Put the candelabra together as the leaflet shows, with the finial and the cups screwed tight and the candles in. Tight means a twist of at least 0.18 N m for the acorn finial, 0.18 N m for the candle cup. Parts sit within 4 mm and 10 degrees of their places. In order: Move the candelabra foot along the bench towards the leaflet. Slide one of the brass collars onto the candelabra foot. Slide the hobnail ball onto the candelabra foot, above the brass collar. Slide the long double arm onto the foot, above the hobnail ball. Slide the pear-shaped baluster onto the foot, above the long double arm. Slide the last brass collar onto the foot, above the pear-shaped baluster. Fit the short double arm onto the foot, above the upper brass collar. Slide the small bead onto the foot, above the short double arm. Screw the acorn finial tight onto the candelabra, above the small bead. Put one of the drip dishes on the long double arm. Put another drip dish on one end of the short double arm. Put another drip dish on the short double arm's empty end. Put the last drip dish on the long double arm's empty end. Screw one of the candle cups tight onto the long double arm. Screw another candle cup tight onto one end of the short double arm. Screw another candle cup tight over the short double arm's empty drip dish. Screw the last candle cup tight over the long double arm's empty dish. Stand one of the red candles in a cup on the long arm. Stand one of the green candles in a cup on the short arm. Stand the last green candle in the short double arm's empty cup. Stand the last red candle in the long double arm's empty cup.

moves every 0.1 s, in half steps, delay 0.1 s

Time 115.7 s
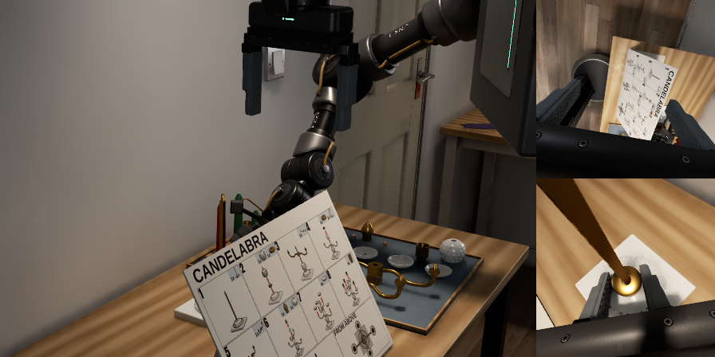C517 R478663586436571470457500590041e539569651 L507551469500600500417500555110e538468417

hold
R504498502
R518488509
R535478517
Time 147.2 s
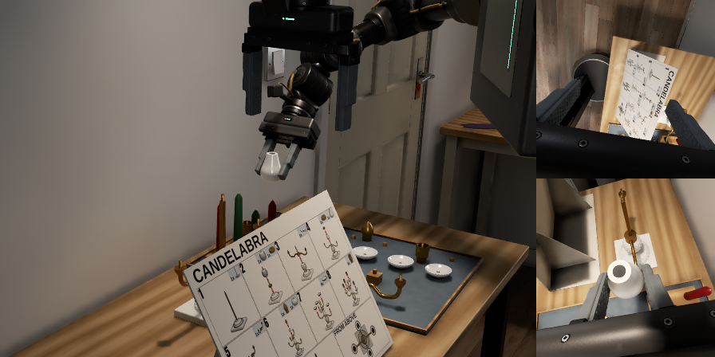C517 R500612612464571439414500551041e575541690 L507551469500600499417501555110e538468418

R425462413
R442476435
R462490458
R483498482
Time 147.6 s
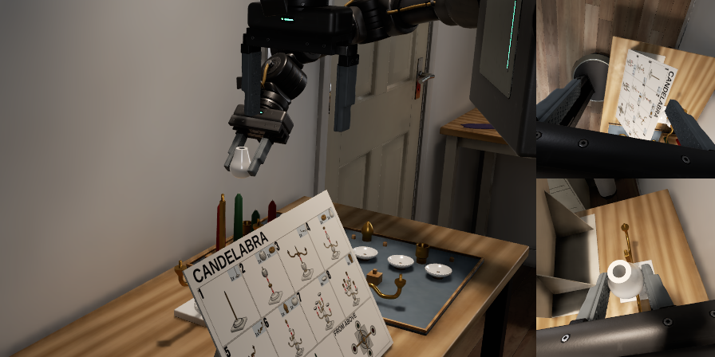C517 R486606596464571439414500551041e556543681 L507551469500600500417501555110e538468418

hold
R501500502
hold
hold
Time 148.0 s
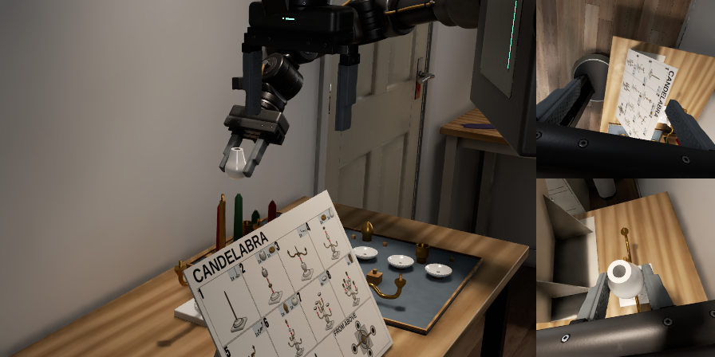C517 R485606595464571439414500552041e554543679 L507551469500600500417500555110e538468418

R488502479
R477506462
R472510451
R474514457
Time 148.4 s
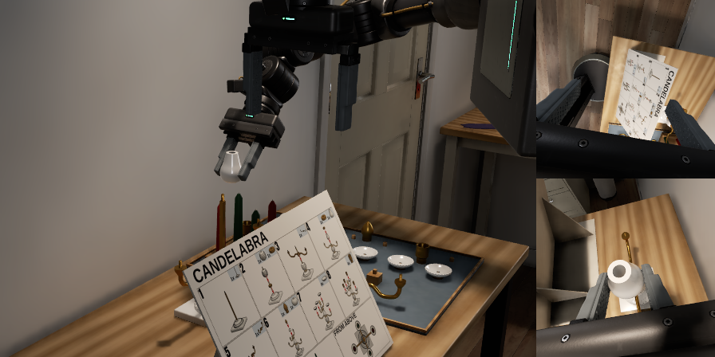C517 R482607590464571439414500551041e551545677 L507551469500600500417500555110e538468417

R484522472
R494528487
R501534497
R503540501
